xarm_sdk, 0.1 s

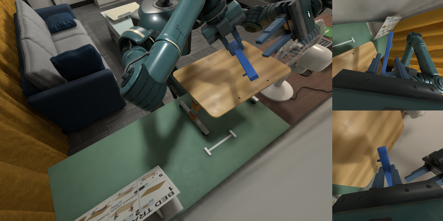R 374 -93 395, 64 22 -74, 58 50 64, 19. L 447 -117 441, -32 -80 -51, -64 -22 74, 38. Base. Camera 445 -571 697, -34 43 -83, 82 57 -4
right.set_servo_cartesian([374.2, -93.2, 395.2, 139.0, 11.1, 121.2])
right.set_gripper_position(146)
left.set_servo_cartesian([446.9, -116.6, 441.3, 124.6, -25.9, -39.0])
left.set_gripper_position(291)
base.move(0.0, 0.0, 0.0)

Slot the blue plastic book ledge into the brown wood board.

right.set_servo_cartesian([374.2, -93.2, 395.3, 139.0, 11.1, 121.2])
right.set_gripper_position(3)
left.set_servo_cartesian([442.7, -132.7, 434.7, 123.9, -26.1, -38.7])
base.move(-0.2, 0.0, 0.0)
